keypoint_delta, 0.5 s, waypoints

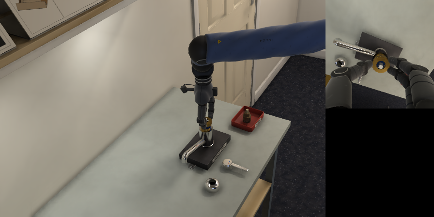R 74 882 1081, 0 100 0, 29 0 96, 39, tips 0 -30 176, 15 31 178, -15 32 178. Camera 1896, -6 60 80, 99 10 0

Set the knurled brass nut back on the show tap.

R500512499503499514495499486t500522492i500482495m500482495
